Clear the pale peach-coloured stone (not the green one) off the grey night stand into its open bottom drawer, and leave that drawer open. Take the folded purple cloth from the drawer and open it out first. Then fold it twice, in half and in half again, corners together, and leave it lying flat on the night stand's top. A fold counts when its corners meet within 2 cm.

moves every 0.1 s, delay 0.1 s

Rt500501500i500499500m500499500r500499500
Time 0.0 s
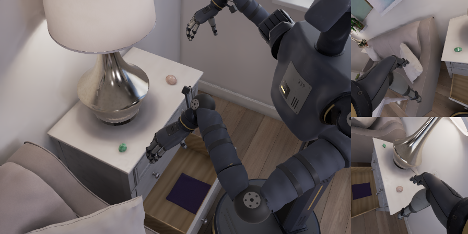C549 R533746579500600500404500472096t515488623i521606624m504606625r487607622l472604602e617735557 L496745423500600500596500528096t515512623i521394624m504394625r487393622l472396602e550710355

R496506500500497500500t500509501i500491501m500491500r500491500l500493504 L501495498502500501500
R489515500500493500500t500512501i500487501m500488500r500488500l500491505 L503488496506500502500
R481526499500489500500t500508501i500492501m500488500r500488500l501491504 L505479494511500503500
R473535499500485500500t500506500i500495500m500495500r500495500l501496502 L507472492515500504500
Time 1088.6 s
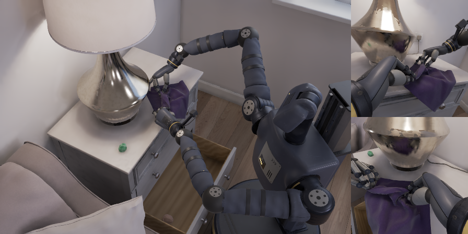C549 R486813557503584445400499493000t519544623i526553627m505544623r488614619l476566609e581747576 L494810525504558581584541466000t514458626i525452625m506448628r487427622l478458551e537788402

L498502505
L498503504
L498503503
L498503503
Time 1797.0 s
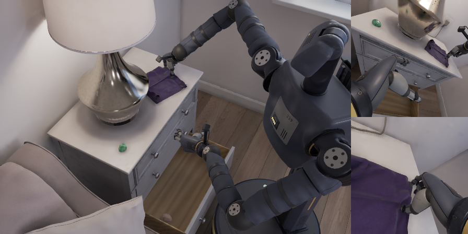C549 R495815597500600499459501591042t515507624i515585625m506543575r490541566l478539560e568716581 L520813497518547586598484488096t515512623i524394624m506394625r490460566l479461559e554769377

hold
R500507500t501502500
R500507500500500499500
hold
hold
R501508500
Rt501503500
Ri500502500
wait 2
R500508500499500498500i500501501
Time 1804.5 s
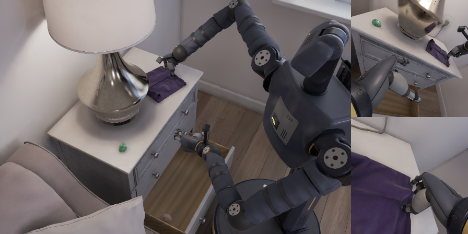C549 R496815596500600499460501592040t515510624i515586625m507543573r490541565l478539559e568715581 L520813497518547586598484488096t515512623i524394624m506394625r490460566l479461559e554769377

R502508497499499499500t500493501i500504501
R502508496t500487501i500511501r500499501
R503508495t501484500i501513500m500500501l500500501
R502508497t501488499i501511499r500500501
Rt501492499i501507499
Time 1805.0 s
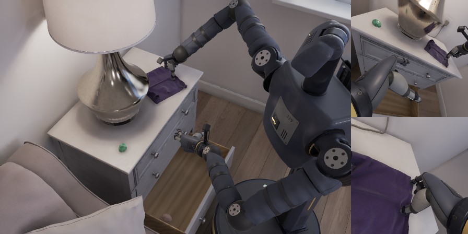C549 R496815594500600499459501591056t514499625i514596626m507543574r490540566l478539559e568715581 L521813497518547586598484488096t515512623i524394624m506394625r490460566l479461559e554769377

Rt501493499
Rt500497500i501505499
Rt500507501i501497501m500500499r500500499l501500499
Rt500517503i501488503m500500497r500500497l501500498
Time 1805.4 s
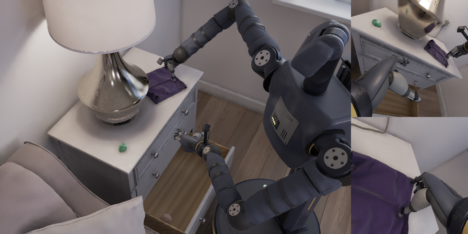C549 R496815594500600499459501591065t515491624i514600626m507543574r490540566l478539560e568715581 L520813497518547586598484488096t515512623i524394624m506394625r490460566l479461559e554769377

Rt500525503i501478503l501500497
Rt501525502i501477503m500500497r500500497
Rt501520500i501482501m500500497r500500497l500500498
Rt501510499i501491500m500500497r500500497l500500498
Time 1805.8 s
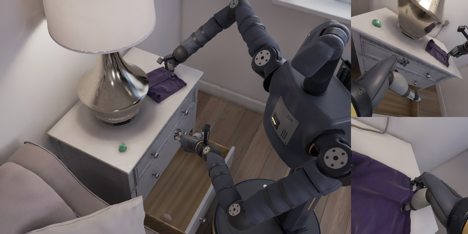C549 R496814594500600499459501591042t514508627i515587628m507543571r490540563l479540557e568715581 L521813497518547586598484488096t515512623i524394624m506394625r490460566l479461559e554769377

Rt501502500i501497500m500500497r500500497l500500498
Rt501495499i501502499m500500497r500500497l501501498
Rt501493499i501505499m500500497l501501498
R501509499499500498500t500490499i500507499m500500497r500501498l500501498
